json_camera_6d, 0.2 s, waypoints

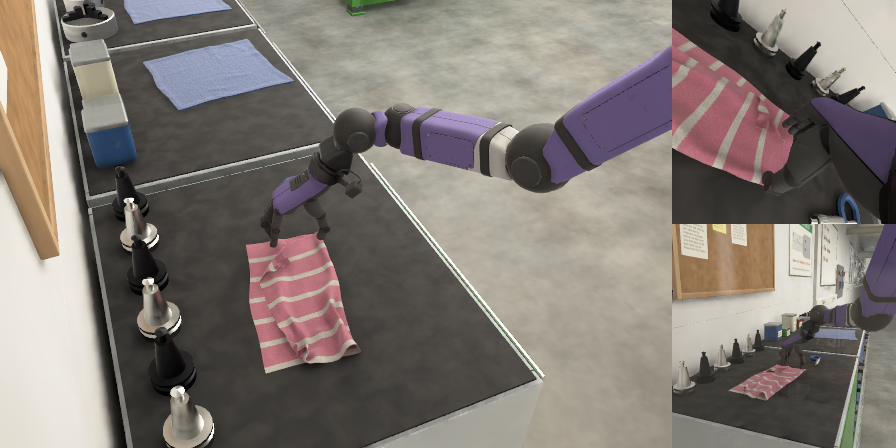R -72 23 1140, 3 76 64, -99 12 -10, 72, tips 15 4 122, 21 92 122, 4 89 123, -12 91 120, -28 92 103. Base. Camera 1738, -1 -77 -64
{"arm": {"position": [-0.072, 0.023, 1.140], "rotation": [0.151, 0.634, -0.759, -0.988, 0.118, -0.098], "gripper": 0.072, "thumb": [0.015, 0.004, 0.122], "index": [0.021, 0.092, 0.122], "middle": [0.004, 0.089, 0.123], "ring": [-0.012, 0.091, 0.120], "little": [-0.028, 0.092, 0.103]}, "base": [0.000, 0.000, 0.000]}

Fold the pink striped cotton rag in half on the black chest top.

{"arm": {"position": [-0.089, 0.024, 1.118], "rotation": [-0.070, 0.643, -0.763, -0.997, -0.025, 0.071], "gripper": 0.053, "thumb": [0.015, 0.014, 0.122], "index": [0.021, 0.083, 0.123], "middle": [0.004, 0.081, 0.123], "ring": [-0.012, 0.079, 0.120], "little": [-0.028, 0.081, 0.107]}, "base": [-0.001, 0.000, 0.001]}
